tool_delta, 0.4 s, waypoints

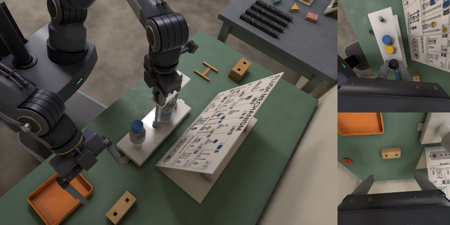R -105 574 139, 44 83 -35, 62 0 78, 110. L 31 531 373, 0 100 0, 53 0 -85, 25. Base. Camera 758, 9 86 51, 99 -11 0

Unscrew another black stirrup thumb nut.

R500500500 L500499500500500394490 B500500500
